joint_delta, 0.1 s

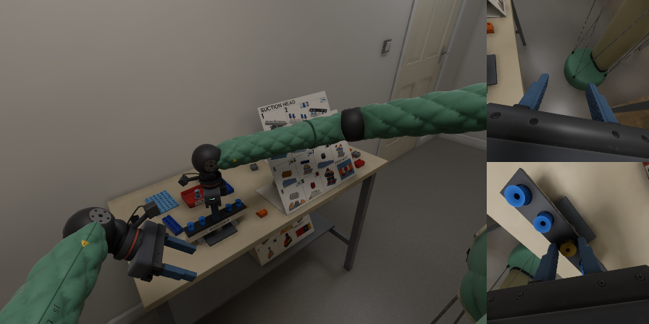R joints 66 7 -83 82 -115 91 14, 750 206 89, 0 -1 -100, 86 -51 1, 32. L joints 28 72 -39 111 -58 86 -92, 559 389 189, -37 -67 -64, -87 49 0, 60. Torso joints 794. Base. Camera 183 506 660, 68 -52 -52, -63 -77 -6

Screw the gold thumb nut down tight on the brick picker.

R519501475497526482231500 L500500500500500500500500 B500500500
